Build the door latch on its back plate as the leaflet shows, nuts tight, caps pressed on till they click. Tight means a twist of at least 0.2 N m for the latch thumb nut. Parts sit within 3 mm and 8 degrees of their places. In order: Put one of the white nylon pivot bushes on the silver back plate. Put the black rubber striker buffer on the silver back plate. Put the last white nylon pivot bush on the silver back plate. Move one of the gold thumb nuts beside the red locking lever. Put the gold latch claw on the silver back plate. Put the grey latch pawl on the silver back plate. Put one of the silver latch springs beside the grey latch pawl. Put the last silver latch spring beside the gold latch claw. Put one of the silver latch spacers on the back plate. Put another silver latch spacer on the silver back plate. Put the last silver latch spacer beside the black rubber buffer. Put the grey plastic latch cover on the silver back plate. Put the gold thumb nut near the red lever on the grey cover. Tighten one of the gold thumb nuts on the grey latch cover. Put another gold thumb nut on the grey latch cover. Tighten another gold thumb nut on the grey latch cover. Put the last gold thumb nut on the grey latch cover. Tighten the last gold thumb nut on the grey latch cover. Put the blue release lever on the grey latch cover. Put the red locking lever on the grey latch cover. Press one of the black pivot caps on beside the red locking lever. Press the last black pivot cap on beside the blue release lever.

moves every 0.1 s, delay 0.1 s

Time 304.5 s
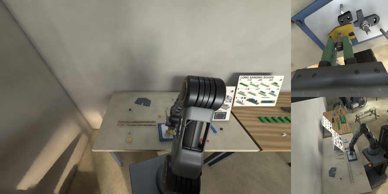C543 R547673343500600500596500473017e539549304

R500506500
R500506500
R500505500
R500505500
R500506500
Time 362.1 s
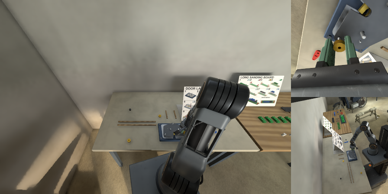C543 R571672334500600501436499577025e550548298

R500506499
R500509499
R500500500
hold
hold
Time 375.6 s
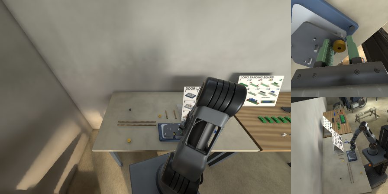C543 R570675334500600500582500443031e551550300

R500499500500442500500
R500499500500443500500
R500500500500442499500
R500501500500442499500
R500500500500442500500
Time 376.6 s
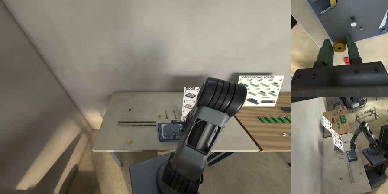C543 R571675334500600500496500600031e551550300

R500500500500442500500
R500500500500447500500
R500500500500467500500
R500500501500488500469
hold
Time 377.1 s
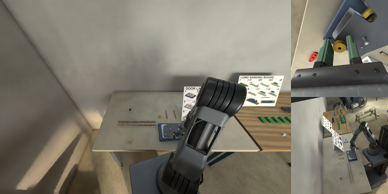C543 R571675334500600500429500571031e551550300

R500500500
hold
hold
hold
R500500500500504500500
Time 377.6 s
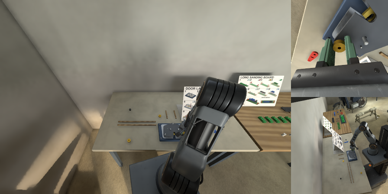C543 R571675334500600500429500571025e551550300

R500500500500525500500
R500500499500547500500
R500500499500556500500
R500500499500558500500
R499500500500558500500
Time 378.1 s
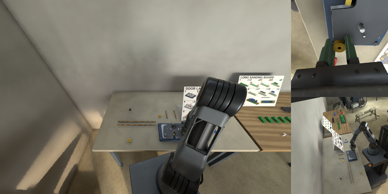C543 R571675334500600500503500600025e551550300

R499500500500557500500
R499500500500558500500
R499500501500558500500
R499500501500558500500
R500500501500558500500
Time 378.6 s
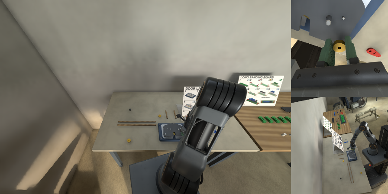C543 R570675334500600500591500542025e551550300

R500500501500558500500
R500500501500558500500
R500500501500558500500
R500500501500558500500
R501500501500558500500
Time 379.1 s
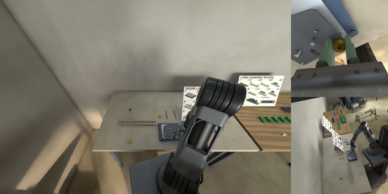C543 R570675334500600500578500438025e551550301

R501500500500558500500
R501500500500558500500
R501500500500558500500
R501500500500558500500
R501500500500558500500
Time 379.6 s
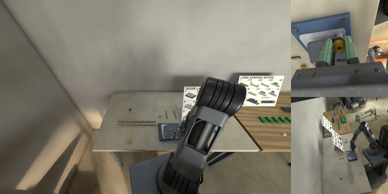C543 R570676334500600500479500402025e551550300

R501500500500558500500
R501501500500558500500
R501501499500558500500
R501501499500558500500
R501501499500558500500
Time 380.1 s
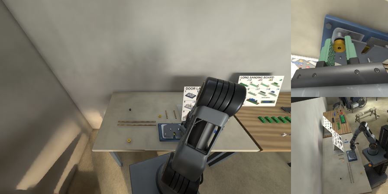C543 R571676334500600500403500475025e551550300

R501500499500554500515
R501500499500534500507
R501500499500512500500
hold
hold
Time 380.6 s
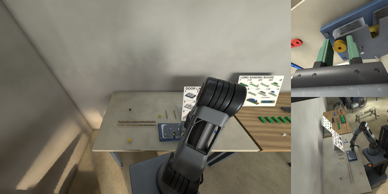C543 R571676334500600500404500527035e551550300

hold
hold
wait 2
R500500500500475500500
R500500499500451500500
R499500499500443500500
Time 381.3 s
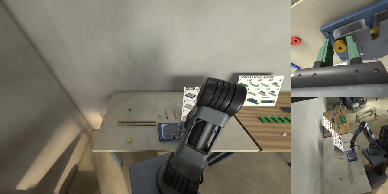C543 R571676334500600500400500501032e551550300

R499500500500442500500
R500500501500442500500
R500500500500442500500
R499500500500442500500
R499500500500442500500
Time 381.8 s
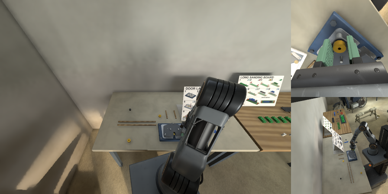C543 R570676334500600500454500411032e551550300

R500500500500442500500
R500500500500442500500
R500500501500443500500
R500499501500442500500
R501499500500442500500
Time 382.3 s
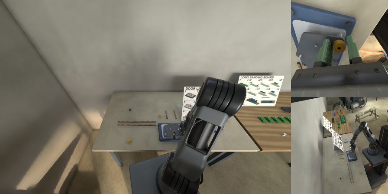C543 R570676334500600500559500419032e551550301

R501500499500442500500
R500500499500442500500
R500500500500442500500
R500500500500442500500
R500500500500442500500
